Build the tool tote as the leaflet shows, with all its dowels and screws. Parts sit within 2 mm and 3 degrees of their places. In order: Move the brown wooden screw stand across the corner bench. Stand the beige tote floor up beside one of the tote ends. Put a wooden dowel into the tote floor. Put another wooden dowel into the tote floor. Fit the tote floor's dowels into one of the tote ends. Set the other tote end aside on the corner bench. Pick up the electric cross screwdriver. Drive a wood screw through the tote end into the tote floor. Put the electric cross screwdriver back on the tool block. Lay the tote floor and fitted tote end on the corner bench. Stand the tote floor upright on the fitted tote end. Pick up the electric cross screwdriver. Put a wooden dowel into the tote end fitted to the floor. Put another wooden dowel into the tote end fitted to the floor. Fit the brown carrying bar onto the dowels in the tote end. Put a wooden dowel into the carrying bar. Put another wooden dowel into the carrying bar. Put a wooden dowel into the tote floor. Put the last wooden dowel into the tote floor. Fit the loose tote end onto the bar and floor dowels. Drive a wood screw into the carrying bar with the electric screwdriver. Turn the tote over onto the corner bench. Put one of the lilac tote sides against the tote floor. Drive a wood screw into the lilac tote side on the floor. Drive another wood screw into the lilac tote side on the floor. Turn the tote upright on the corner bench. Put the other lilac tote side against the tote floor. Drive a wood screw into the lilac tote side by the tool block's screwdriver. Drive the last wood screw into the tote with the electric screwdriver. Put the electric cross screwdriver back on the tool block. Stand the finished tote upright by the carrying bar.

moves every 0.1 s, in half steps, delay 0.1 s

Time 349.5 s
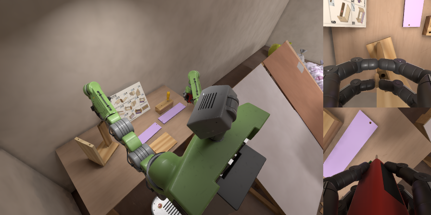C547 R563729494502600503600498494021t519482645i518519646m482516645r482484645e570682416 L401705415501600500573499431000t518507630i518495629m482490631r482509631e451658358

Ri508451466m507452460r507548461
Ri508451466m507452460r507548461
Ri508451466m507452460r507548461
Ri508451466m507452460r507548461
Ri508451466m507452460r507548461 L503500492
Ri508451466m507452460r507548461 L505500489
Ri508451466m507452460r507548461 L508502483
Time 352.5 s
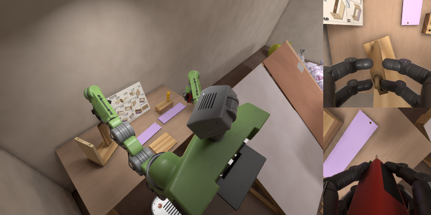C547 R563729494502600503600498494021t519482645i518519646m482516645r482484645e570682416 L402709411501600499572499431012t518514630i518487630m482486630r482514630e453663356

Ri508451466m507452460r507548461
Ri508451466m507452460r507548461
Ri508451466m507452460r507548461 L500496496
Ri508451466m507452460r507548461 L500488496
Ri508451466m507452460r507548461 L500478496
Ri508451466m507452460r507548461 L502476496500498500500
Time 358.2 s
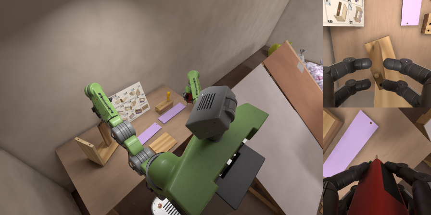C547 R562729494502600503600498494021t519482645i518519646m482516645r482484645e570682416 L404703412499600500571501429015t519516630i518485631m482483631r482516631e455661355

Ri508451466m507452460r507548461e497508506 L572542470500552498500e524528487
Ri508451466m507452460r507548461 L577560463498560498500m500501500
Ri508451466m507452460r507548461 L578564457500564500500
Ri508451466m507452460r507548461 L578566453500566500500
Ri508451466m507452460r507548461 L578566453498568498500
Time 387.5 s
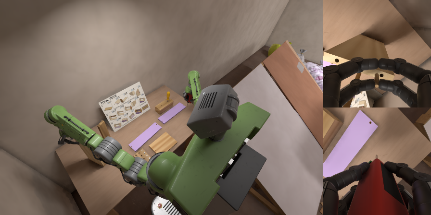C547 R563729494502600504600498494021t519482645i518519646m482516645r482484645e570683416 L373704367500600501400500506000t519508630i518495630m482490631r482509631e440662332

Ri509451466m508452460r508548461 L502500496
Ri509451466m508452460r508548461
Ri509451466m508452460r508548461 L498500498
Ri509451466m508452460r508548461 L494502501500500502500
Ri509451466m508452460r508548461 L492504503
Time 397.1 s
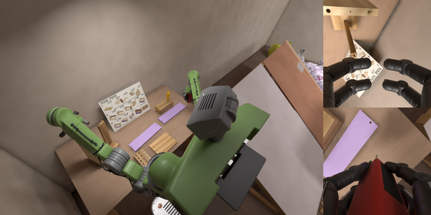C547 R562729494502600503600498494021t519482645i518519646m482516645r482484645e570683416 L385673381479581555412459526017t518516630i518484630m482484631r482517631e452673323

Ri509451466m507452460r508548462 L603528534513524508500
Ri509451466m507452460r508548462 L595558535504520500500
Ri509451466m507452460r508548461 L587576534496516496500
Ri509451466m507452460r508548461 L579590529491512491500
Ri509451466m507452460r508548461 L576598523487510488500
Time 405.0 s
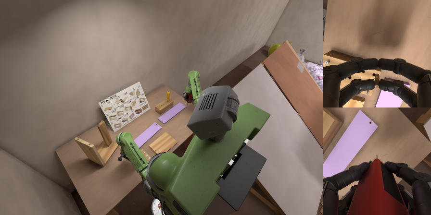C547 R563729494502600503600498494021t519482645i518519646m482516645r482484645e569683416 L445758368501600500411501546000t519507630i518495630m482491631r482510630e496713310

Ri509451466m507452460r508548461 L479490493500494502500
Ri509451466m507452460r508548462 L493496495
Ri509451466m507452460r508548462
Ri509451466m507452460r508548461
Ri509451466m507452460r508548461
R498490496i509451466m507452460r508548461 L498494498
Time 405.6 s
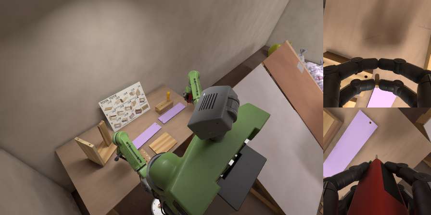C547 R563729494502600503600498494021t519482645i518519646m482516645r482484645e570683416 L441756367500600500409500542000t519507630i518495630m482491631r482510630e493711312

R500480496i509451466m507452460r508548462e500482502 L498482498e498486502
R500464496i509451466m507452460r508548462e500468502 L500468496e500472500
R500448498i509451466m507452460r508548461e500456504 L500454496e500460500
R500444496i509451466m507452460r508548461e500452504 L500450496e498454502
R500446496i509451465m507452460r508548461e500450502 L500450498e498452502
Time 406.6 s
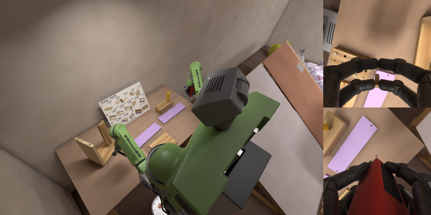C547 R563710494502600504600498494021t519482645i518519646m482516645r482484645e570665417 L441738367500600500409500542000t519507630i518495630m482491631r482510630e493694312

R498456496i509451465m507452460r508548461e500458502 L500460496e500460500
R498466496i509451466m507452460r508548461e498464500 L500470496e500466500
R500480496i509451466m507452460r508548461e500478502 L498484496e500478500
Ri509451466m507452460r508548461
Ri509451465m507452460r508548461
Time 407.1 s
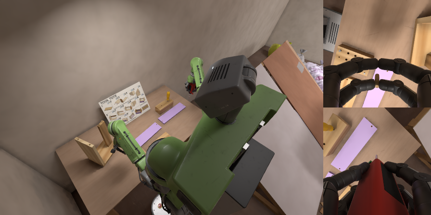C547 R563702494502600503600498494021t519482645i518519646m482516645r482484645e569656416 L441729367500600500409500542000t519507630i518495630m482491631r482510630e493685312

Ri509451465m507452460r508548461
Ri509451465m507452460r508548461
Ri509451466m507452460r508548461
Ri509451466m507452460r508548461 L498488498502498500500
Ri509451465m507452460r508548461 L492474497
Ri509451465m507452460r508548461 L474454499500496500500
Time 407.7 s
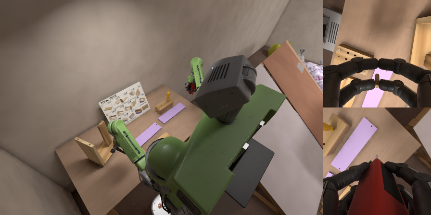C547 R563702494502600503600498494021t519482645i518519646m482516645r482484645e570656416 L441729367500600500409500542000t519507630i518495630m482491631r482510630e493684312

Ri509451465m507452460r508548461 L454436499500496500500
Ri509451465m507452460r508548461 L432424500500492500500
Ri509451465m507452460r508548461 L416422498500490500500
R498494496i509451465m507452460r508548461 L404426493500488500500
Ri509451465m507452460r508548461 L399430484502488500500
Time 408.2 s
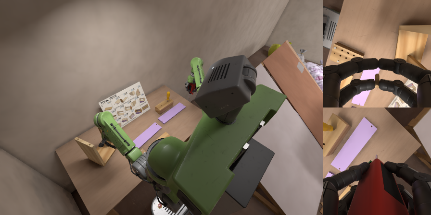C547 R563702494502600504600498494021t519482645i518519646m482516645r482484645e570656416 L425711368500600500407500536000t519507630i518495630m482491631r482510630e483673319

Ri509451465m507452460r508548461 L398440474502488500500
Ri509451465m507452460r508548461 L401452468502488502500
Ri509451465m507452460r508548461 L410476463500488502500
Ri509451465m507452460r508548461 L422502463500490502500e447484502
Ri509451465m507452460r508548461 L443518471500492502500e466496498
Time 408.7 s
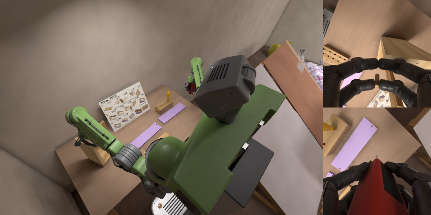C547 R563702494502600504600498494021t519482645i518519646m482516645r482484645e570656416 L400700361501600500403501525000t519507630i518495630m482491631r482510630e465661323

Ri509451465m507452460r508548461 L466522482e482506498
Ri509451465m507452460r508548461 L487518490e494512499
Ri509451465m507452460r508548461 Le500508500
Ri509451465m507452460r508548461 L502500496502500502500
Ri509451465m507452460r508548461
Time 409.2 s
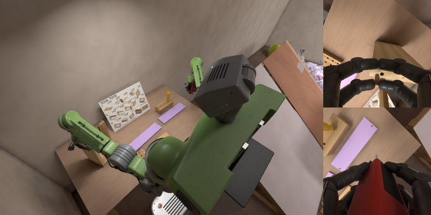C547 R563702494502600504600498494021t519482645i518519646m482516645r482484645e570656416 L393704358500600500403500523000t519507630i518495630m482491631r482510630e460661323

Ri509451465m507452460r508548461
Ri509451465m507452460r508548461
Ri509451465m507452460r508548461 L496502500
Ri509451465m507452460r508548461 L492504501
Ri509451465m507452460r508548461 L490506503
Ri509451465m507452460r508548461 L490508503
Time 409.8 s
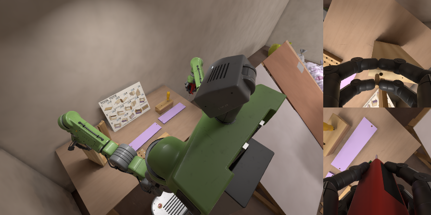C547 R563702494502600504600498494021t519482645i518519646m482516645r482484645e570656416 L393704358500600501403500523000t519507630i518495630m482491631r482510630e459661323

Ri509451465m507452460r508548461 L494506501498500502500
Ri509451465m507452460r508548461 L498502500
Ri509451465m507452460r508548461
Ri509451465m507452460r508548461
Ri509451465m507452460r508548461
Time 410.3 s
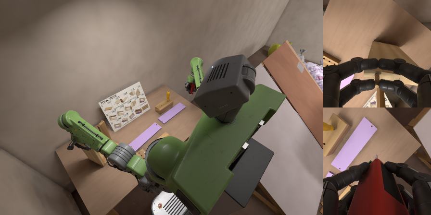C547 R563702494502600504600498494021t519482645i518519646m482516645r482484645e570656416 L391705360499600500403500523000t519507630i518495630m482491631r482510630e458662324

Ri509451465m507452460r508548461
Ri509451465m507452460r508548461
Ri509451465m507452460r508548461 L502504500502500498500
Ri509451465m507452460r508548461 L504508500
Ri509451465m507452460r508548461 L504510498
Ri509451465m507452460r508548461 L502510496
Ri509451465m507452460r508548461
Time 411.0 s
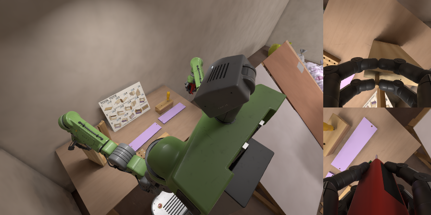C547 R563702494502600503600498494021t519482645i518519646m482516645r482484645e570656416 L391707360500600500403500523000t519507630i518495630m482491631r482510630e458662324

Ri509451465m507452460r508548461
Ri509451465m507452460r508548461
Ri509451465m507452460r508548461
Ri509451465m507452460r508548461
Ri509451465m507452460r508548461 Lt500501500i500499499m500502499r500498499
Ri509451465m507452460r508548461 Lt500506501i500493501m500497500r500503500
Ri509451465m507452460r508548461 Lt500508501i500490501m500493500r500505500
Ri509451465m507452460r508548461 Li500491501r500506500
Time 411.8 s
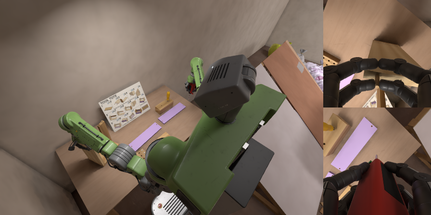C547 R563702494502600504600498494021t519482645i518519646m482516645r482484645e570656416 L391707360500600501403500523000t519509630i518493630m482490630r482511630e458663324

Ri509451465m507452460r508548461 Lt500504500
Ri509451465m507452460r508548461 Lr500502500
Ri509451465m507452460r508548461
Ri509451465m507452460r508548461
Ri509451465m507452460r508548461 L500496498
Ri509451465m507452460r508548461 L500492498
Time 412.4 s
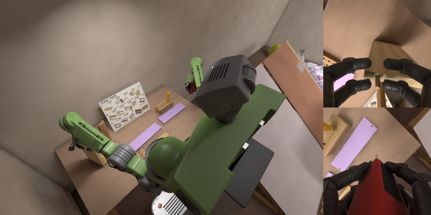C547 R563702494502600504600498494021t519482645i518519646m482516645r482484645e570656416 L391708360500600500403500523016t519516630i518484631m482484630r482516630e458663324

Ri509451465m507452460r508548461 L500486498
Ri509451465m507452460r508548461 L500480496
Ri509451465m507452460r508548461 L500478496
Ri509451465m507452460r508548461 L502484496
Ri509451465m507452460r508548461 L502492496
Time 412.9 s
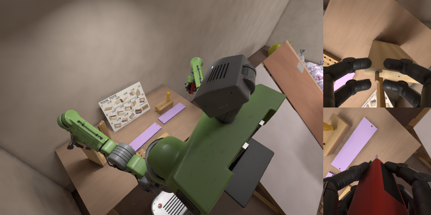C547 R563702494502600504600498494021t519482645i518519646m482516645r482484645e570656416 L391704360500600500403500523016t519516630i518484631m482484630r482516630e458661324

Ri509451465m507452460r508548461
Ri509451465m507452460r508548461
Ri509451465m507452460r508548461
Ri509451465m507452460r508548461 Lt500496500i500503500m500503500r500497500
Ri509451465m507452460r508548461 Lt500494500i500505500m500505500r500495500
Ri509451465m507452460r508548461 Li500505500
Ri509451465m507452460r508548461 Lt500496500i500505500m500505500r500495500
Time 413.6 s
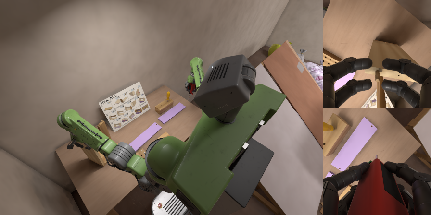C547 R563702494502600504600498494021t519482645i518519646m482516645r482484645e570656416 L391703360500600500403500523011t519513631i518486631m482486630r482514630e458660324

Ri509451465m507452460r508548461 Lt500497500i500505500m500505500r500495500
Ri509451465m507452460r508548461 Lt500497500i500505500m500505500r500495500
Ri509451465m507452460r508548461 Lt500497500i500505500m500505500r500495500
Ri509451465m507452460r508548461 Lt500496500i500504500m500504500r500495500
Ri509451465m507452460r508548461 Lt500500499i500502499m500501499r500499499
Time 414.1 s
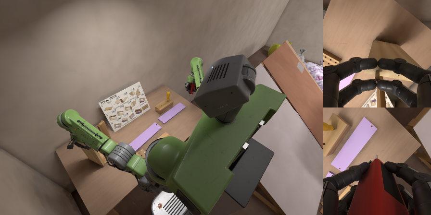C547 R563702494502600504600498494021t519482645i518519646m482516645r482484645e570656416 L391703360500600500403500523000t519507631i518493631m482493631r482507631e458660324

Ri509451465m507452460r508548461 Lt500494495i500511493m500511493r500490493
Ri509451465m507452460r508548461 L500500498t500486489i500522482m500522483r500479483
Ri509451465m507452460r508548461 L500500498500502502500t500479483i500530472m500530473r500471474
Ri509451465m507452460r508548461 L500500498t500479483i500530472m500530473r500470474
Ri509451465m507452460r508548461 L502500498
Ri509451465m507452460r508548461
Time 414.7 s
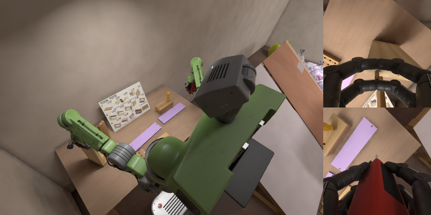C547 R563702494502600504600498494021t519482645i518519646m482516645r482484645e570656416 L391704360499600500403499524000t519505629i518496629m482495629r482505629e458661324

Ri509451465m507452460r508548461 Lm500530472r500470473
Ri509451465m507452460r508548461
Ri509451465m507452460r508548461 L500502496
Ri509451465m507452460r508548461 L500508496
Ri509451465m507452460r508548461 L500514496
Ri509451465m507452460r508548461 L500518498
Ri509451465m507452460r508548461 L500526496
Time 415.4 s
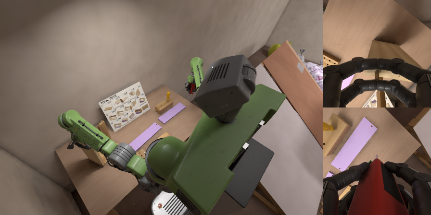C547 R563702494502600504600498494021t519482645i518519646m482516645r482484645e570656416 L391705360499600500403499524000t519505629i518496629m482495630r482505629e458661324

Ri509451465m507452460r508548461 L500532496
Ri509451465m507452460r508548461 L500536498m500530473
Ri509451465m507452460r508548461 L500542498
Ri509451465m507452460r508548461 L500546496r500470474
Ri509451465m507452460r508548461 L500552496m500530474
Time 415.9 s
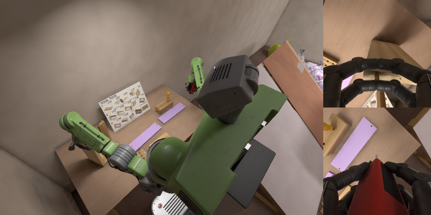C547 R563702493502600504600499494021t519482645i518519646m482516645r482484645e569656416 L391707360498600501403498524000t519505629i518496629m482495629r482505629e458664324

Ri509451465m507452460r508548461 L500556496m500530475r500471476
Ri509451465m507452460r508548461 L500554496
Ri509451465m507452460r508548461 L500552496m500531477
Ri509451465m507452460r508548461 Lm500530478r500471479
Ri510451465m507452460r508548461
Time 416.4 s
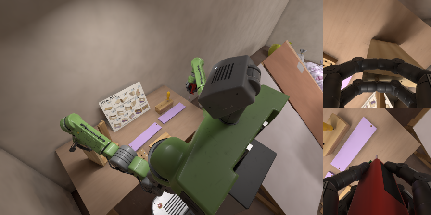C547 R564702493502600504600499494021t519482645i518519646m482516645r482484645e569656416 L391709360497600503403497524000t519505629i518496629m482494626r482505626e458666324

Ri510451465m507452460r508548461
Ri510451465m507452460r508548461
Ri510451465m507452460r508548461 Lt500481484i500529474m500530479r500472480
Ri510451465m507452460r508548461 L500542496t500488490i500520483m500521488r500480488
Ri510451465m507452460r508548461 L500532498t500501498i500502496m500503500r500498500
Ri510451465m507452460r508548461 L500514498t500510502i500489501m500491504r500509504
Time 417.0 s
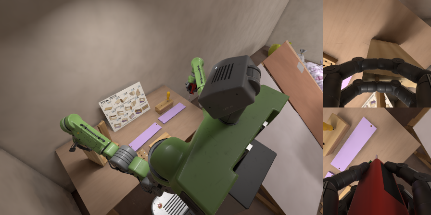C547 R564702493502600504600499494021t519482645i518519646m482516645r482484645e569656416 L391709360498600503403497524000t519505629i518496629m482494626r482506626e458666324

Ri510451465m507452460r508548461 L502492496t500510502i500488502m500489505r500510505
Ri510451465m507452460r508548461 L502468496m500486506
Ri510451465m507452460r508548461 L504450496i500495501m500487505r500507503
Ri510451465m507452460r508548461 L507450495m500496502r500503501
Ri510451465m507452460r508548461 L507466495m500501500
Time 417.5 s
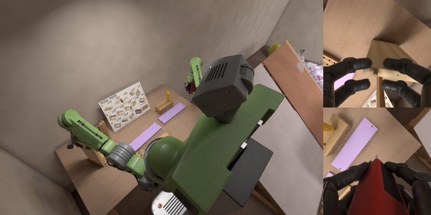C547 R562702494502600503600498494021t519482645i518519646m482516645r482484645e569656416 L391703361499600500403499524015t519516631i518485631m482481631r482515630e458661324

Ri510451465m507452460r508548461 L502484496m500504499
Ri510451465m507452460r508548461 Lm500503499
Ri510451465m507452460r508548461
Ri510451465m507452460r508548461
Ri510451465m507452460r508548461
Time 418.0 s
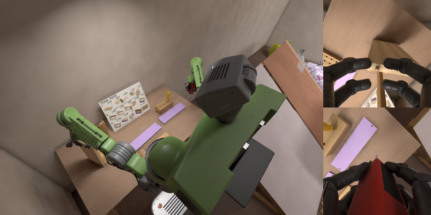C547 R563702494502600503600498494021t519482645i518519646m482516645r482484645e570656416 L391700361499600500403499524016t519516631i518484631m482484631r482516631e457658325

R502496496i510451465m507452460r508548461
Ri510451465m507452460r508548461 L505498495
Ri510451465m507452460r508548461 L505498495
Ri510451465m507452460r508548461
Ri510451465m507452460r508548461
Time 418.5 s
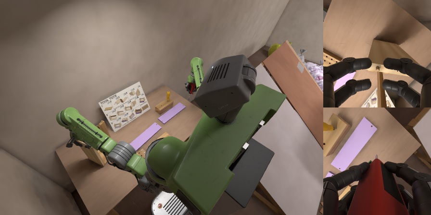C547 R563702494502600504600498494021t519482645i518519646m482516645r482484645e570656416 L392700360499600500403499524016t519516631i518484631m482484631r482516631e458658324

Ri510451465m507452460r508548461
Ri510451465m507452460r508548461 L500500496
Ri510451465m507452460r508548461 Lt499505503i500495504m500496504r500504504
Ri510451465m507452460r508548461 Lt499526511i500474512m500474512r500526512
Ri510451465m507452460r508548461 Lt500558509i500441511m500442511r500558511
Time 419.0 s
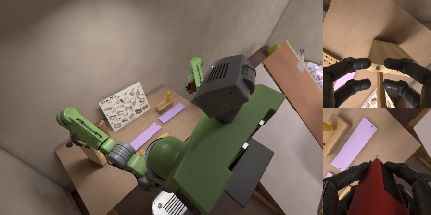C547 R563702494502600503600498494021t519482645i518519646m482516645r482484645e570656416 L391700360499600500403499524017t519517632i518484631m482483631r482517631e458658324

Ri510451465m507452460r508548461 Lt500570497i500429499m500429499r500571499
Ri510451465m507452460r508548461 Lt500558487i500440488m500440488r500560488
Ri510451465m507452460r508548461 Lt500531486i500463484m500463484r500537484
Ri510451465m507452460r508548461 Lt500513492
Ri510451465m507452460r508548461 Lt500505496
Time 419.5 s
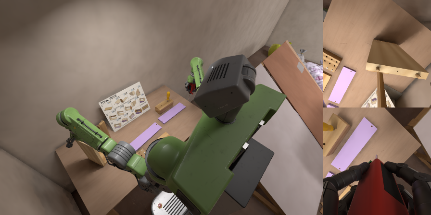C547 R563702494502600503600498494021t519482645i518519646m482516645r482484645e570656416 L391700360499600500403499524126t518598630i518401631m482401632r482599632e458658324

Ri510451465m507452460r508548461 Lt500501499i500499499m500499499r500501499
Ri510451465m507452460r508548461 L506494503500496500500t500494505i500507504m500506504r500493504
Ri510451465m507452460r508548461 L514488514500492498500t500488510i500513508m500513508r500487508
Ri510451465m507452460r508548461 L532482534498484496500t500489509i500512507r500487508
Ri510451465m507452460r508548461 L550476552496476496500t500494505i500504503m500510506r500495503
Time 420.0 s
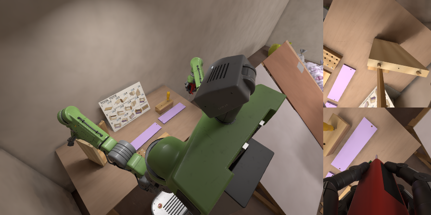C547 R563702494502600504600498494021t519482645i518519646m482516645r482484645e570656416 L393699362500600500402500520126t518593634i518407634m482406634r482593634e458657325

Ri510451465m507452460r508548461 L571482563497464494500t500496503i500503502m500503501r500496502e525478529
Ri510451465m507452460r508548461 L585496564495456493500t500498501i500504502m500505502r500496502e531496528
Ri510451465m507452460r508548461 L594514559493450493500t500491504i500515507m500513506r500486507e535508526
Ri510451465m507452460r508548461 L598524556493446493500t500498501i500505502m500502501r500498501e537514525
Ri510451465m507452460r508548461e498498504 L601534552493444493500t500494503i500510505m500508504r500492504e538524519
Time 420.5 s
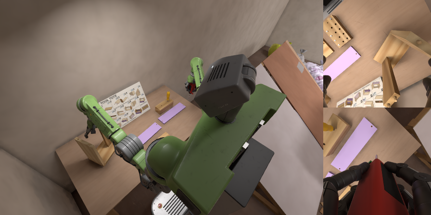C547 R563702494502600503600498494021t519482645i518519646m482516645r482484645e570656416 L413698379505600496402504483126t518584640i518417640m482418640r482582640e466654331

Ri510451465m507452460r508548461e498496504 L599544548493442493500t500490504i500516506m500514505r500486505e538528517
Ri510451465m507452460r508548461 L600550542493442495500t500503499i500494498m500495498r500505498
Ri510451465m507452460r508548461 L600556536490442497500t500507497
Ri510451465m507452460r508548461 L603558534492440499500
Ri510451465m507452460r508548461 L603560532492438501500
